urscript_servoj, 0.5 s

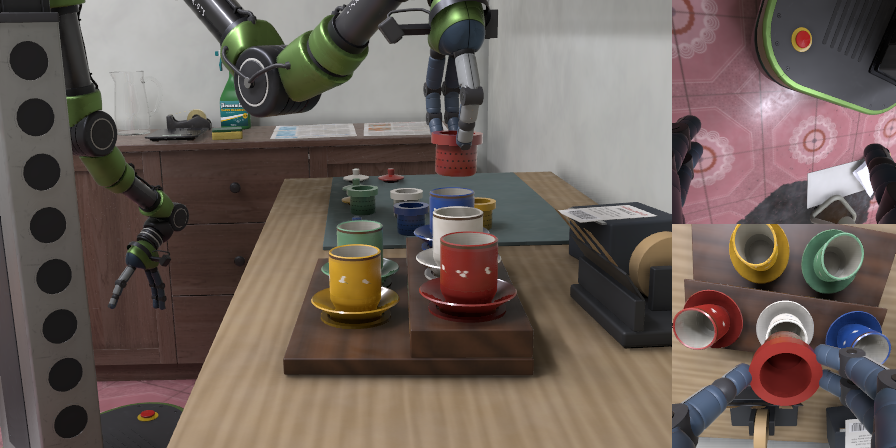R joints 86 45 83 -21 -93 -153, 89 -864 1002, 1 1 -100, 52 86 2, 49, tips 0 -33 145, 12 32 146, -12 34 147. L joints 20 0 52 -4 -109 -6, 218 278 485, -28 -11 -95, -93 -23 30, 126, tips 0 75 145, 12 -74 147, -12 -74 147. Torso joints 549. Base. Camera -596 -1468 1114, 62 75 -23, 76 -65 -3
servoj([1.4976, 0.7773, 1.4455, -0.3732, -1.6313, -2.6624]) # right
rq_move(156) # right
set_thumb([0.000, -0.033, 0.145]) # right
set_index([0.012, 0.032, 0.146]) # right
set_middle([-0.012, 0.034, 0.147]) # right
servoj([0.3557, -0.0040, 0.9141, -0.0690, -1.9103, -0.1040]) # left
rq_move(0) # left
set_thumb([0.000, 0.075, 0.145]) # left
set_index([0.012, -0.074, 0.147]) # left
set_middle([-0.012, -0.074, 0.147]) # left
set_torso([0.549])
set_base([0.000, 0.000, 0.0000])

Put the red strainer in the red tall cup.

servoj([1.5993, 1.0121, 0.9229, -0.4330, -1.3824, -2.4877]) # right
rq_move(186) # right
set_thumb([0.000, -0.021, 0.143]) # right
set_index([0.012, 0.023, 0.145]) # right
set_middle([-0.012, 0.022, 0.145]) # right
servoj([0.3559, -0.0033, 0.9129, -0.0696, -1.9100, -0.1040]) # left
set_base([0.000, 0.000, -0.0002])
